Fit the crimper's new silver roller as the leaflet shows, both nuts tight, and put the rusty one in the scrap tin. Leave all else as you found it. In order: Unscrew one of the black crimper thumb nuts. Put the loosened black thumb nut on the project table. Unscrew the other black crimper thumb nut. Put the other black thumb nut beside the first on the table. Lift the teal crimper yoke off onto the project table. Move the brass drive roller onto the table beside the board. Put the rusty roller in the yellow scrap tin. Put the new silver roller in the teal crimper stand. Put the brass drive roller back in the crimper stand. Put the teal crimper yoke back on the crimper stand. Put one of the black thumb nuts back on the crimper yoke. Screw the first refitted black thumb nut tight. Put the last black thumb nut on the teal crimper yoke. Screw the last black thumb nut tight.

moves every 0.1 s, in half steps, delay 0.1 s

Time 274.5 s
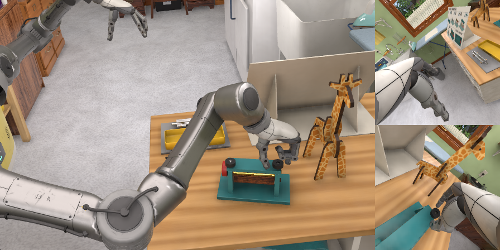C533 R545661445499600502598501519022t514523634i517575636m507547580r489543571e461637378 L437623585500600500402500482104t509510633i525388635m506387635r489387631e345625607

Rt501504500i500493500
Rt501504500i500493500
Rt501504500i500498499
Rt501504500
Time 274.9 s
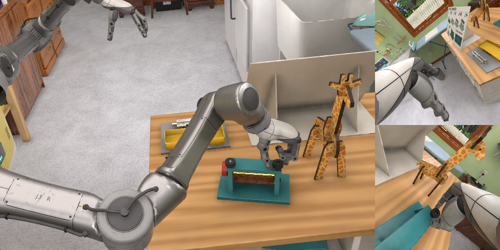C533 R546661445499600502598501519014t515528634i516570636m507547580r489543571e461637378 L437623585500600500402500482104t509510633i525388635m506387635r489387631e345625607

Rt501505500i500499499
Rt501505500
Rt500501500i500498500
Rt500505498i501493498m500500499r500500499
Rt501509497i502489497m500500496r500500497
R499498499t501511497i502487496
Rt501511498m500500497r500500497
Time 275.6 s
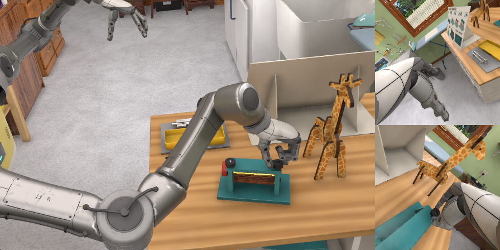C533 R546661445499600502598501519011t515531634i517570635m507547577r489543569e461637378 L437623585500600500402500482104t509510633i525388635m506387635r489387631e345625607

Rt501510498m500500497r500500497
Rt501510497m500500497r500500497
Rt501510497m500500497r500500497
Rt500510497m500500497r500501497
